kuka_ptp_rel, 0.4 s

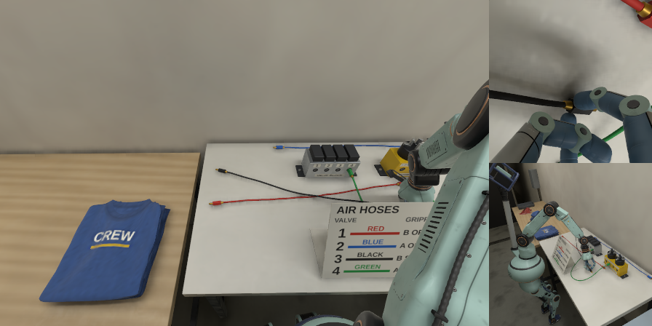R joints 49 38 103 -26 26 81, 292 -466 16, -9 -33 -94, -25 -90 34, 22, tips 0 28 101, 14 4 140, -14 5 140. Torso joints 281. Base. Camera 49 193 670, 66 -15 -74, -22 -98 0

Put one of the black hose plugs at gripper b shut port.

GRIP(39.0)
SET_thumb({thumb_x 0.0, thumb_y -0.1, thumb_z -1.6})
SET_index({index_x 5.0, index_y 5.8, index_z 4.2})
SET_middle({middle_x -4.4, middle_y 5.2, middle_z 3.7})
